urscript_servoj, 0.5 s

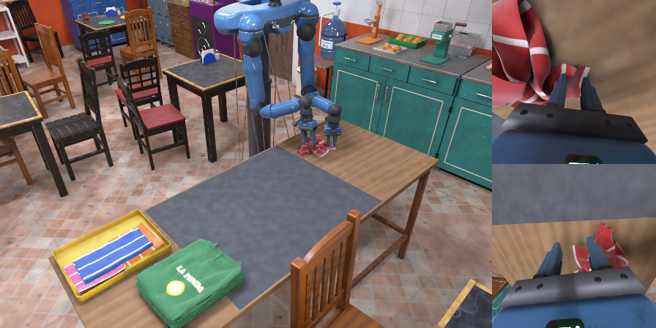R joints -14 0 118 -3 -106 -82, 451 -134 920, 21 0 -98, -97 -9 -21, 48. L joints -21 6 92 1 -98 -19, 449 71 814, 0 -2 -100, 64 77 -1, 29. Torso joints 721. Base. Camera 1613 -1529 1981, -65 52 -56, 64 76 -3
servoj([-0.2470, 0.0033, 2.0531, -0.0517, -1.8536, -1.4320]) # right
rq_move(125) # right
servoj([-0.3620, 0.1061, 1.6076, 0.0192, -1.7039, -0.3243]) # left
rq_move(178) # left
set_torso([0.721])
set_base([0.000, 0.000, 0.0000])

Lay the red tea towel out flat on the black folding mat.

servoj([-0.2475, 0.0073, 2.0492, -0.0521, -1.8551, -1.4318]) # right
servoj([-0.3642, 0.1106, 1.5847, 0.0052, -1.6990, -0.3242]) # left
rq_move(194) # left
set_base([0.000, 0.000, 0.0001])
